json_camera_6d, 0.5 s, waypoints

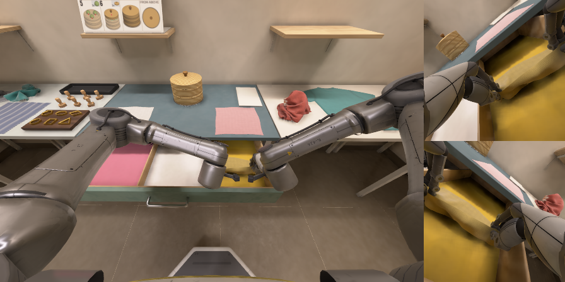R 202 136 675, 0 57 82, 1 -82 57, 0, tips 20 55 126, 26 67 137, 7 63 136, -11 62 131. L 16 133 678, 0 57 82, -1 82 -57, 0, tips 18 -47 134, 28 -59 137, 6 -58 135, -11 -52 131. Base. Head 0 46. Camera 1304, 0 -69 -72
{"right": {"position": [0.202, 0.136, 0.675], "rotation": [-1.000, -0.006, 0.001, 0.005, -0.825, 0.565], "gripper": 0.000, "thumb": [0.020, 0.055, 0.126], "index": [0.026, 0.067, 0.137], "middle": [0.007, 0.063, 0.136], "ring": [-0.011, 0.062, 0.131]}, "left": {"position": [0.016, 0.133, 0.678], "rotation": [1.000, 0.007, -0.003, -0.007, 0.823, -0.567], "gripper": 0.000, "thumb": [0.018, -0.047, 0.134], "index": [0.028, -0.059, 0.137], "middle": [0.006, -0.058, 0.135], "ring": [-0.011, -0.052, 0.131]}, "base": [0.000, 0.000, 0.000], "head": [0.000, 0.800]}

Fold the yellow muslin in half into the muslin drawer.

{"right": {"position": [0.202, 0.156, 0.679], "rotation": [-1.000, -0.001, 0.007, 0.005, -0.798, 0.603], "gripper": 0.000, "thumb": [0.022, 0.062, 0.122], "index": [0.025, 0.061, 0.135], "middle": [0.006, 0.061, 0.135], "ring": [-0.011, 0.062, 0.131]}, "left": {"position": [0.016, 0.154, 0.680], "rotation": [1.000, 0.008, -0.002, -0.007, 0.797, -0.604], "gripper": 0.000, "thumb": [0.022, -0.078, 0.118], "index": [0.020, -0.037, 0.127], "middle": [0.006, -0.048, 0.130], "ring": [-0.011, -0.052, 0.131]}, "base": [0.000, 0.000, 0.000], "head": [0.000, 0.800]}
